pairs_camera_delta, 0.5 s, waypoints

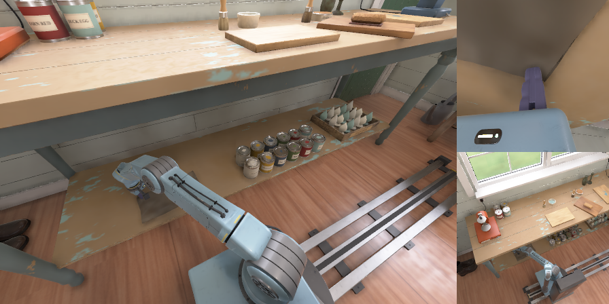R -457 232 903, 1 71 70, -41 64 -65, 0. Base. Camera 1015, 0 -71 -70

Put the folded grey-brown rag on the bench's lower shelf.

position x=-17 y=-3 z=+3 rotation rx=+0.0 ry=+0.0 rz=+0.1 | base forward=+0 left=+0 turn_left=+0.0
